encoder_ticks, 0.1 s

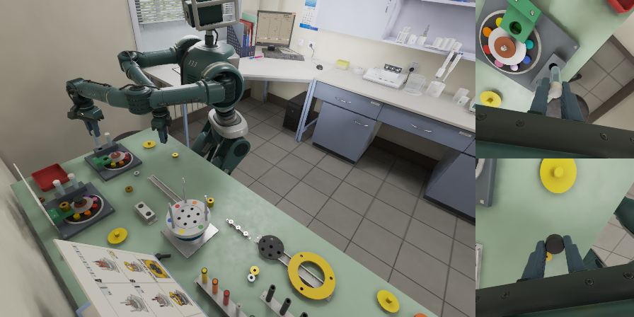R joints 88 -1 -102 107 -95 79 139, 285 82 79, 0 1 -100, -51 -86 0, 28. L joints 89 5 -95 56 92 -85 -79, 566 16 124, 1 0 -100, 76 -65 1, 18. Torso joints 384. Base. Camera 387 1051 739, -36 -69 -63, -91 41 7
3050,2039,891,3262,966,2946,3628,28,3065,2104,968,2688,3090,1076,1144,18,384,0,0,2048

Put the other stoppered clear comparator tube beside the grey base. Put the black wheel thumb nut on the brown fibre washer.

3050,2039,891,3262,966,2947,3628,0,3064,2109,968,2696,3089,1078,1147,0,384,0,0,2048
